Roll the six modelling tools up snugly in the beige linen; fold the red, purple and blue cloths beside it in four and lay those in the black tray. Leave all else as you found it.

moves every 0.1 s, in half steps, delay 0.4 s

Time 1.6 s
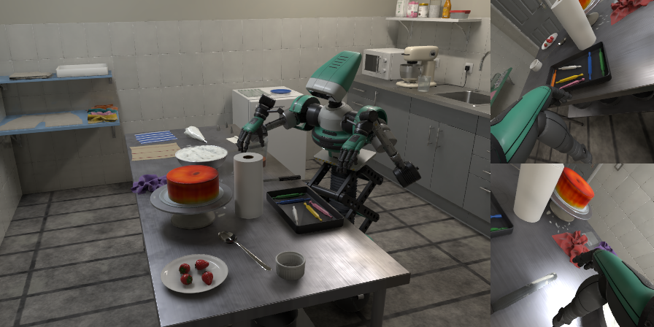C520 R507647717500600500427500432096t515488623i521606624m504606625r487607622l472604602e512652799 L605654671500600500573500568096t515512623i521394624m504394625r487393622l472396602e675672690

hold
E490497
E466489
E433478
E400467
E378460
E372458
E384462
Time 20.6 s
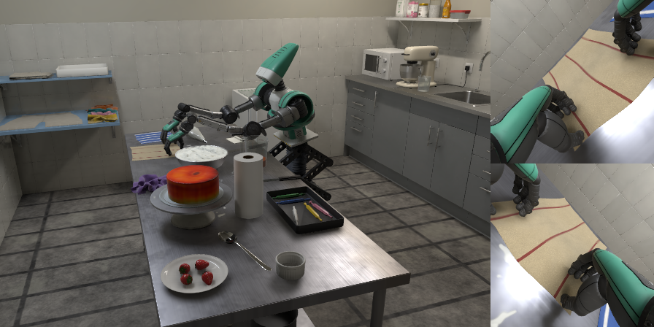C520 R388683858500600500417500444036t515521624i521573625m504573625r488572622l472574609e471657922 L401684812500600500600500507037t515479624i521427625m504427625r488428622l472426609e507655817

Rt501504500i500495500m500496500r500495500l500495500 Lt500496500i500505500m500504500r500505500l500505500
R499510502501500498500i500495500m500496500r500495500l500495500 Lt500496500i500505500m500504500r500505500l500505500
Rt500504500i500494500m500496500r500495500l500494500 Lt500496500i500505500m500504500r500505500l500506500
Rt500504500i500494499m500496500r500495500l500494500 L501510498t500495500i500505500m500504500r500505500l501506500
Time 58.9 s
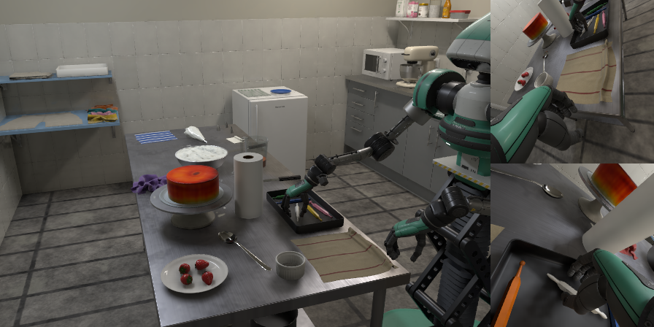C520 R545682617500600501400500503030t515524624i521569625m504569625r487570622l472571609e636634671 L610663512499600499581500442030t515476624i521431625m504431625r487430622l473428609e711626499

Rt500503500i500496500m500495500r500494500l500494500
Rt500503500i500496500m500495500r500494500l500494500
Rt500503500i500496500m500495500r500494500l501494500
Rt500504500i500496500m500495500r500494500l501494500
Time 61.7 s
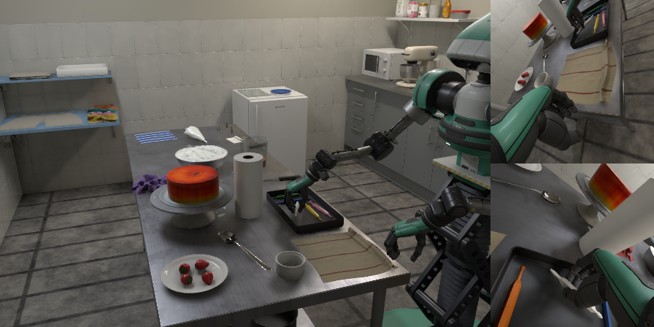C520 R547674614500600501400500502009t515533624i521559625m504556625r487553621l472555610e635633671 L610663512499600499581500442030t515476624i521431625m504431625r487430622l473428609e711626499

R536496411501486498500
R537498409500486500500t500505498i500497499m500499500r500499500l500499500
R537496407498486499500t500504499
R499500504500500500500t499500502i500499502m500498502r500498500l500498500
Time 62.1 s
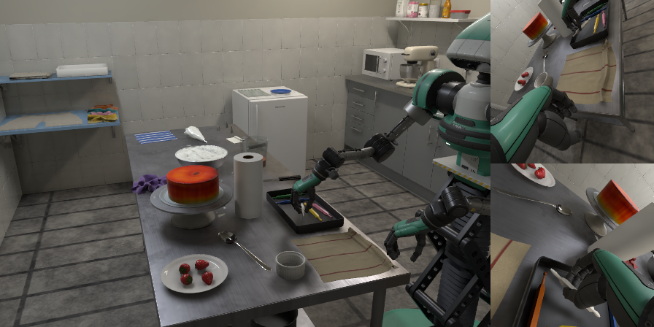C520 R552671600500600500400500495004t515536624i521557624m504555624r487553621l472555610e635634664 L610663512499600499581500442030t515476624i521431625m504431625r487430622l473428609e711626499

Ri500500502m500497501
Rt499500502i500498501
Rt500502500i500497500m500499500
Rt501506498i500496499m500498500
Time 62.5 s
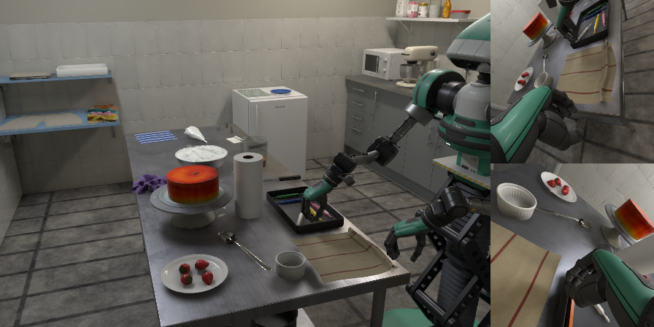C520 R557671587500600501401500488000t516541623i521555624m504553625r487552621l472554610e635634657 L610663512499600500581500442030t515476624i521431625m504431625r487430622l473428609e711626499

Rt501510496i500494498m500497499
Rt501506498i500499500m500496498
Rt500490502i500516503m501491488r501495496l501499499
Rt500473504i500533503m502487471r503485479l507489490
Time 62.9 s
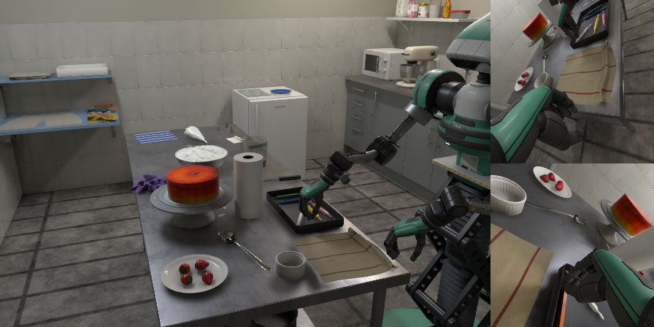C520 R556671591500600501401500490000t515541624i521553626m504551625r487551621l472553610e635634659 L610663512499600499581500442030t515476624i521431625m504431625r487430622l473428609e711626499

Rt498459502i497544499m502493458r503485458l510482471
Rt500461499i496537496m501501466r502494456l506488457
Rt501472497i495521495r500505469l500500464
Rt501483496l498505481
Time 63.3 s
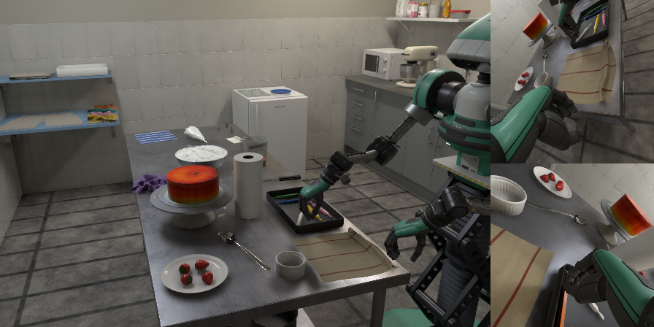C520 R556671591500600501401500490016t515526627i521576629m506538603r490539607l477545603e635634659 L610663512499600499581500442030t515476624i521431625m504431625r487430622l473428609e711626499

Ri498503499m500502497l499502494
Rm500502497l500500498
Rl500500498
hold
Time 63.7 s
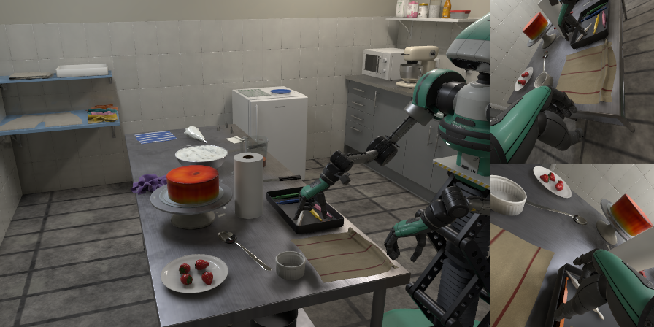C520 R556671591500600501401500490065t516492624i516603625m506542578r491539567l479539562e635634659 L610663512499600499581500442030t515476624i521431625m504431625r487430622l473428609e711626499

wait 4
R498500506500504500500t500509501i500497501
R496500513500508500500t500515502i500491502
R490502524500512500500t500515498i500489501
R485502533500518500500t500513492i500487499
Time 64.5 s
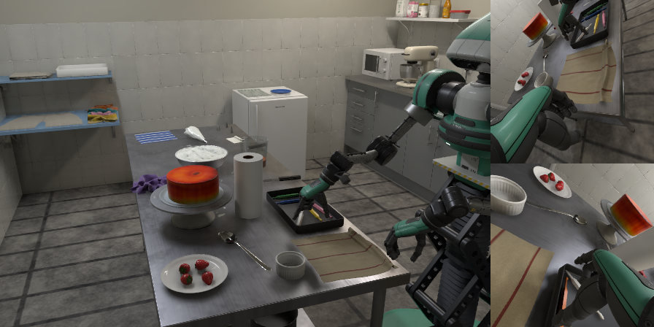C520 R556671591500600501401500490071t515488623i515605624m506543575r491540567l479539560e635634659 L610663512499600499581500442030t515476624i521431625m504431625r487430622l473428609e711626499

R483504543500524500500t500512485i500489493
R481504547499526502500t501510485i500488485
R484508545500526500500t501511490i501489484
R485512541500522500500t501512495i501490489
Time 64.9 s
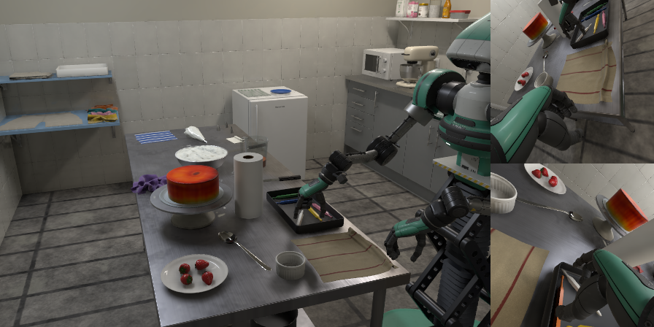C520 R554672596500600500400500498047t516506622i515593625m506543575r491540567l479539560e635634660 L610663512499600499581500442030t515476624i521431625m504431625r487430622l473428609e711626499

R488518532500518500500t500507498i501490496
R490520524500514500500i500495500
R494516513500508500500i501495500
R498510508502504501500i500496500
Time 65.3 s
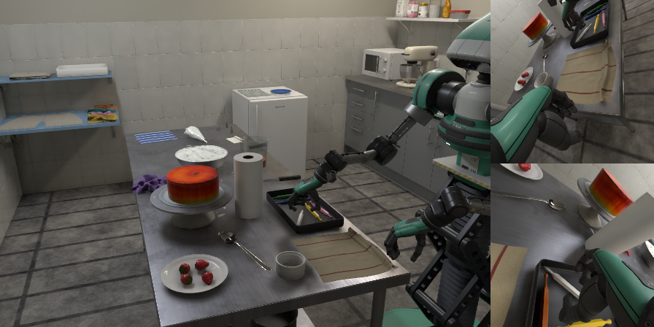C520 R550673605500600500401500516024t517520607i516577608m506543575r491540567l479539560e636635661 L610663512499600499581500442030t515476624i521431625m504431625r487430622l473428609e711626499

R499506504502502501500
Rt500499500i500499500r500500499
Rt500503500i500497499m500500498r500500498l500500499
Rt500502500i500499500m500500499r499500500l500499500
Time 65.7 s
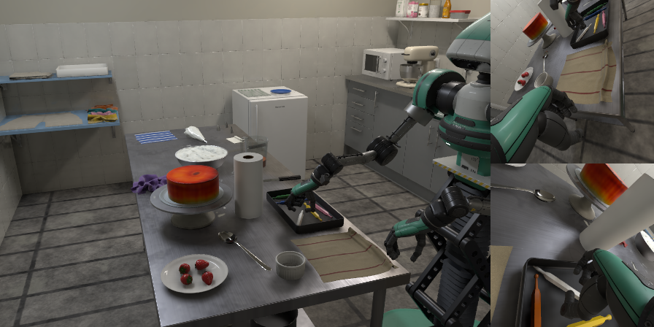C520 R549677608500600500403500523017t517524606i517569608m506543575r491540567l479539560e636635661 L610663512499600499581500442030t515476624i521431625m504431625r487430622l473428609e711626499

Ri500497499r500500499l500500499
Rt501501500i500501500m500500501r500500501l500500501
R500502500
R500504500
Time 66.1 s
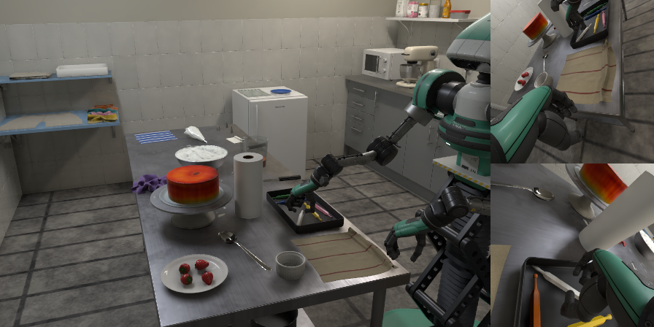C520 R549677609500600501403500524015t516525606i517566607m506543573r490540566l479539559e636635661 L610663512499600499581500442030t515476624i521431625m504431625r487430622l473428609e711626499

R500510500
R499516502
R499522502
R499524502
R499524502
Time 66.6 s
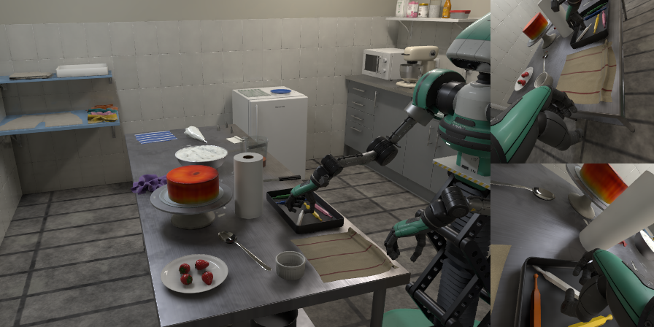C520 R549678609500600500403500524014t517526606i517567607m506543574r490540566l478539560e636635661 L610663512499600499581500442030t515476624i521431625m504431625r487430622l473428609e711626499

R499522502e499500504
R500518500
R498512499
R498508499498500499500
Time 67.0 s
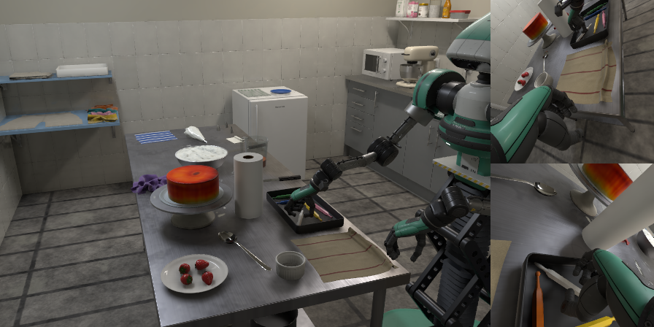C520 R548683609500600500403500524014t517526606i517567607m506543574r490540566l478539560e637636660 L610663512499600499581500442030t515476624i521431625m504431625r487430622l473428609e711626499

Ri500500501
hold
hold
hold
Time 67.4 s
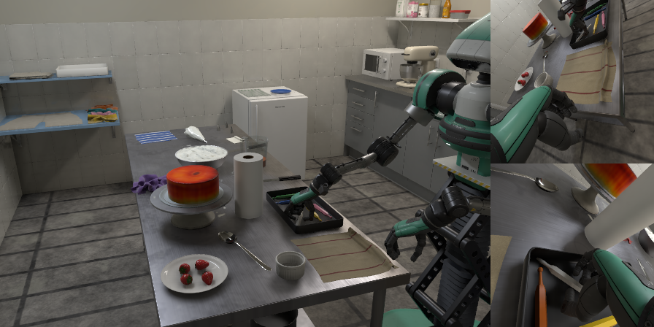C520 R548686609500600500403500524014t517526606i517567607m506543574r490540566l478539560e636636660 L610663512499600499581500442030t515476624i521431625m504431625r487430622l473428609e711626499

R500502500i500501500
hold
hold
hold
R500502500i500500499
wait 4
Rt500505500i500496500
hold
Ri500495500
Ri500495500
Ri501495500
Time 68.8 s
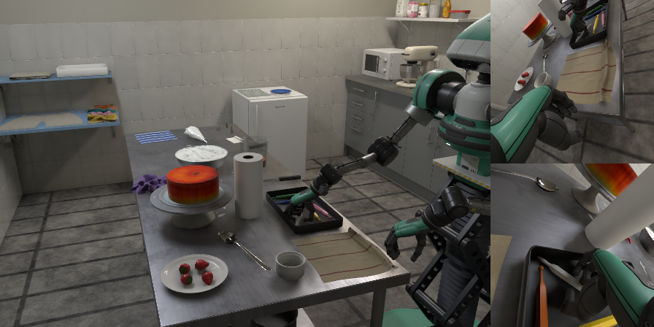C520 R548686609500600500403500524014t517526606i517568607m506543574r490540566l478539560e637636661 L610663512499600499581500442030t515476624i521431625m504431625r487430622l473428609e711626499

Rt500501500i501495500
Rt500503500i501495500
R500500500t500499500i500499500
R500502500t500501499i500498499m500500499r500501498l501500498
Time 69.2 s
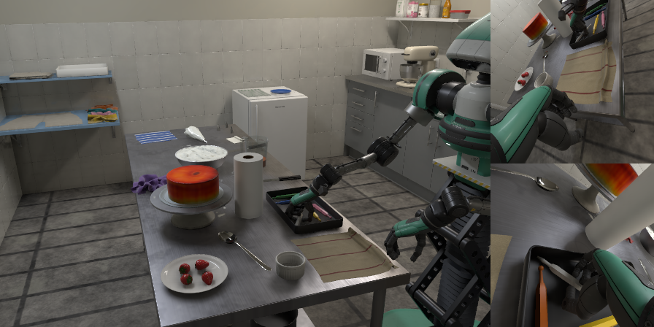C520 R548686609500600500403500524006t517531606i518561608m506543574r490540566l478539560e637636661 L610663512499600499581500442030t515476624i521431625m504431625r487430622l473428609e711626499

Rt500503498i500497498m500500497r500500497l501500497
R500502500t501504498r500500497
Ri501496498m500500497r500500497l501500497
Rm500500497r500500497
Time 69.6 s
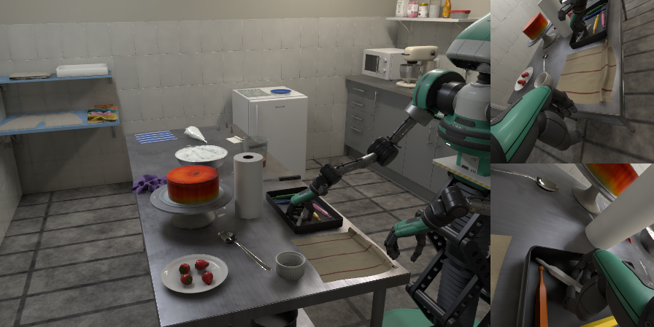C520 R548686609500600500403500524005t517531606i518559608m506543574r490540566l479539560e637636660 L610663512499600499581500442030t515476624i521431625m504431625r487430622l473428609e711626499

Rt500503499m500500497r500500497l500500498
R500502500m500500497r500500497l500500498
hold
Rm500500497r499501498l500501498
hold
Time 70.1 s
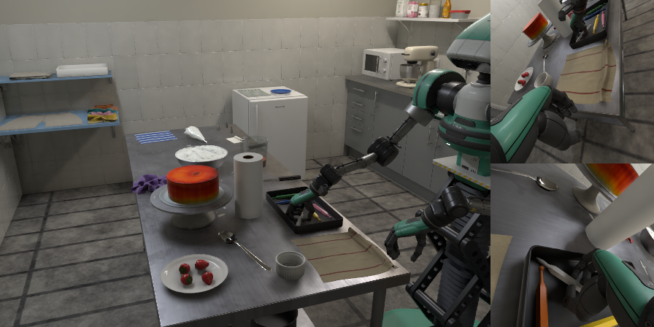C520 R548687609500600500403500524003t518533606i519559607m506544569r491540561l479539555e637636660 L610663512499600499581500442030t515476624i521431625m504431625r487430622l473428609e711626499

hold
Rt500502499m500501499r500501499l500501499
hold
hold
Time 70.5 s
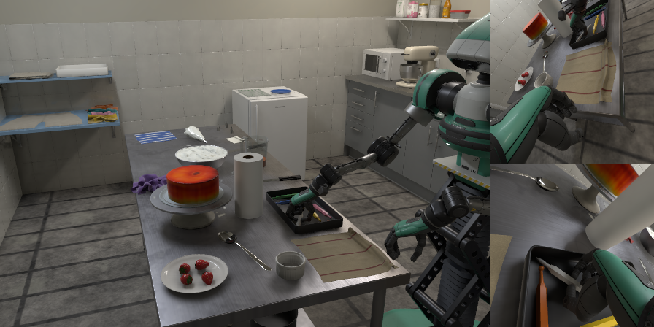C520 R548687609500600500403500524003t518533606i519559608m506544565r490541559l479540553e637636660 L610663512499600499581500442030t515476624i521431625m504431625r487430622l473428609e711626499

hold
R500498500
R499494502
R499490502
R502486501
R503484499
R503480499
R500476500
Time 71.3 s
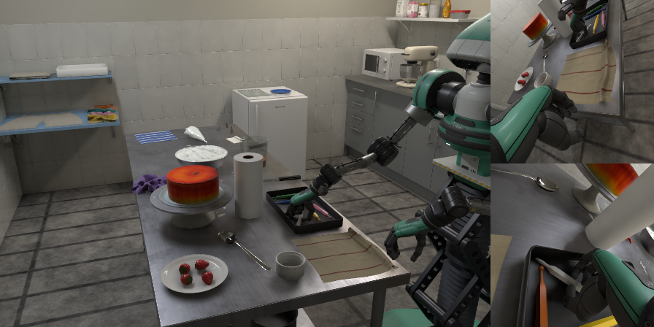C520 R548686609500600500403500524003t518533606i519558607m506544565r490541558l478541552e636636661 L610663512499600499581500442030t515476624i521431625m504431625r487430622l473428609e711626499

R502472501
R503472499
R504474499
R503476499
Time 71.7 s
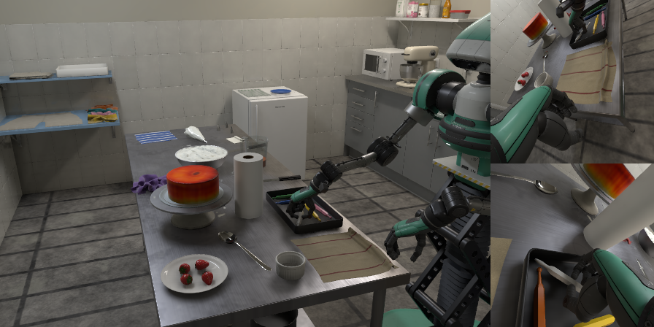C520 R549682609500600500403500524003t518533606i519558607m506544565r490541558l478541552e636635661 L610663512499600499581500442030t515476624i521431625m504431625r487430622l473428609e711626499

R503482499
R501486498
R501492498
hold
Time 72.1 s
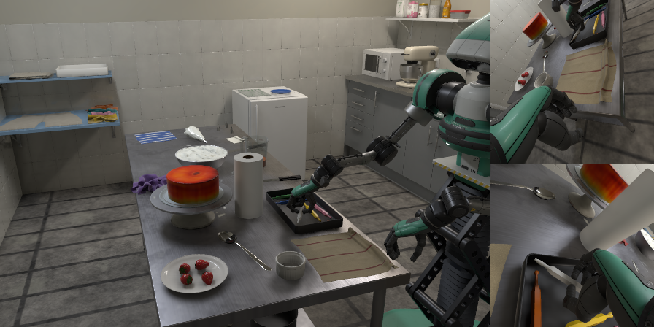C520 R549676609500600500403500524003t518533606i519558607m506544565r490541558l478541552e636635662 L610663512499600499581500442030t515476624i521431625m504431625r487430622l473428609e711626499

hold
hold
R505500491500498500500
R508498480500492500500
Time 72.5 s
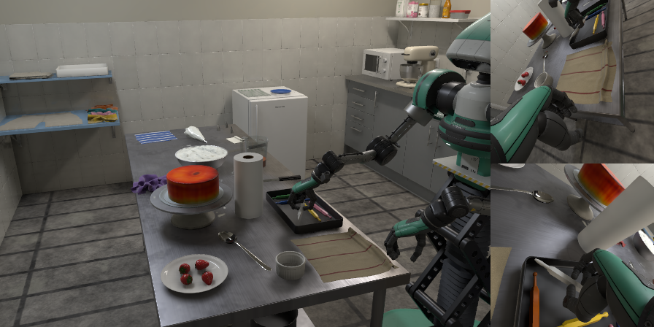C520 R549674608500600500403500524003t518533606i519558607m506544565r490541558l478541552e636635662 L610663512499600499581500442030t515476624i521431625m504431625r487430622l473428609e711626499

R516498463500486500500
R522498448500480500500
R528500431500476500500
R531498422500472500500e496496478
R532498418500470500500e486486485
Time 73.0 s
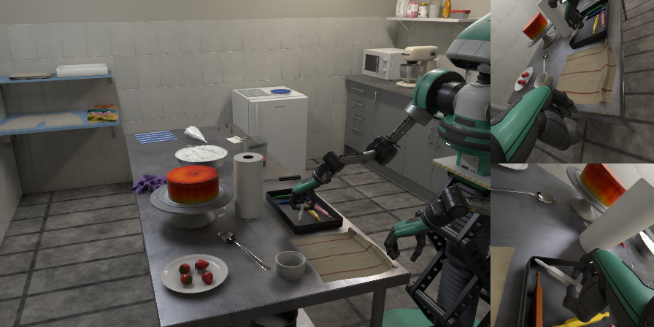C520 R551674604500600500402500518003t518533606i519558607m506544565r490541558l478541552e636635660 L610663512499600499581500442030t515476624i521431625m504431625r487430622l473428609e711626499

R531500420499470502500e484484485
R529500421500472500500
R529498421500472500500
R528500423500476500500
